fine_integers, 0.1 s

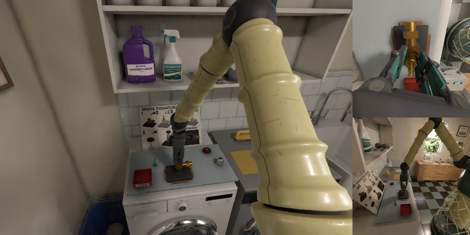R 701 -414 138, 0 0 -100, -76 65 0, 30. Camera 128 -47 761, 75 -46 -48, -52 -85 0
70135,-41434,13777,-13090,28524,-4,2955

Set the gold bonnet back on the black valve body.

70278,-41663,13938,-13075,28551,-156,0
